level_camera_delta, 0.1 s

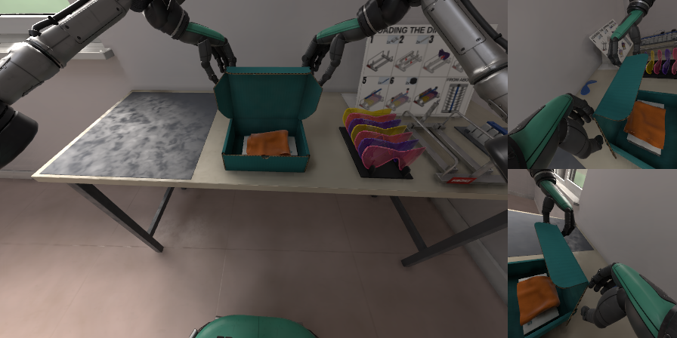R 155 188 494, -24 97 -6, -60 -10 79, 36, tips 15 21 124, 21 72 125, 4 73 125, -13 73 122, -28 75 109. L -83 191 504, 23 97 -9, -68 9 -72, 31, tips 16 -25 124, 21 -70 125, 4 -72 125, -12 -74 121, -28 -76 109. Base. Head 3 34. Camera 392, -1 74 67, 100 1 0

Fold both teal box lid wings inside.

R493501498500500500501t500499500i500501500m500500500r500501500l500500500 L506500497500500500506t500504501i500496500m500500500r500500500l500501500 B500500500 E501500
